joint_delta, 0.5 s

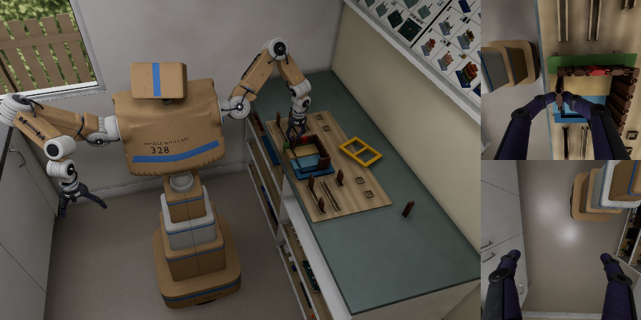R joints -8 133 17 136 -60 31 65, 254 -381 269, 0 0 -100, 0 100 0, 126, tips 0 -74 146, 0 74 147. L joints 40 141 -99 121 -34 15 -17, -26 588 139, 1 -3 -100, 1 100 -3, 5, tips 0 9 145, 0 -13 146. Torso joints 584. Base. Camera 1192 -22 1390, -67 18 -72, 27 96 -1

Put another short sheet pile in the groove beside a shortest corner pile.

L512480478495509480499495t500481489i500530483
